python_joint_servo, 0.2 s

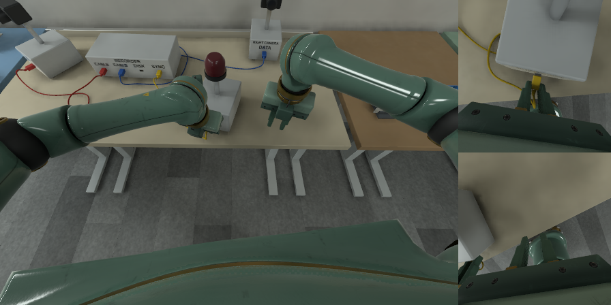R joints 67 42 -66 115 107 -121 131, 451 -180 85, 7 2 -100, -41 -91 -5, 24. L joints 72 21 -84 104 76 -96 88, 487 17 42, 33 -14 -93, -39 -92 0, 14. Torso joints 294. Base. Camera 147 -7 511, 47 -6 -88, -12 -99 0
right.servo_j([1.166, 0.739, -1.150, 2.001, 1.871, -2.107, 2.283])
right.gripper.move(0.024)
left.servo_j([1.262, 0.366, -1.474, 1.808, 1.322, -1.680, 1.540])
left.gripper.move(0.014)
torso.move(0.294)
base.move(0.000, 0.000, 0.000)

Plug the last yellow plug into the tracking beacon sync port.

right.servo_j([1.165, 0.738, -1.149, 1.998, 1.870, -2.106, 2.280])
left.servo_j([1.263, 0.357, -1.468, 1.784, 1.311, -1.665, 1.520])
left.gripper.move(0.000)
